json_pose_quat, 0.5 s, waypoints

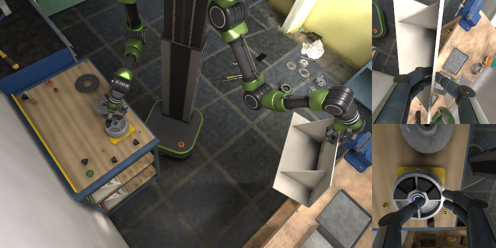R 391 -190 963, -2 1 -100, -92 40 3, 33, tips 0 -26 145, 12 25 146, -12 25 146. L 341 781 1345, 2 23 -97, 7 97 23, 0, tips 0 6 145, 12 -7 146, -12 -8 146. Base. Camera 904 296 2176, -44 -9 -89, -33 94 7
{"right": {"position": [0.391, -0.190, 0.963], "rotation": [0.006, 0.547, -0.837, -0.011], "gripper": 0.033, "thumb": [0.000, -0.026, 0.145], "index": [0.012, 0.025, 0.146], "middle": [-0.012, 0.025, 0.146]}, "left": {"position": [0.341, 0.781, 1.345], "rotation": [0.004, 0.037, 0.993, 0.114], "gripper": 0.000, "thumb": [0.000, 0.006, 0.145], "index": [0.012, -0.007, 0.146], "middle": [-0.012, -0.008, 0.146]}, "base": [0.000, 0.000, 0.000]}

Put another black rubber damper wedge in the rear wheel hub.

{"right": {"position": [0.395, -0.195, 0.977], "rotation": [0.002, 0.233, -0.972, -0.011], "thumb": [0.000, -0.026, 0.146], "index": [0.012, 0.024, 0.146], "middle": [-0.012, 0.024, 0.146]}, "left": {"position": [0.341, 0.780, 1.346], "thumb": [0.000, -0.016, 0.133], "index": [0.012, 0.013, 0.134], "middle": [-0.012, 0.013, 0.135]}}
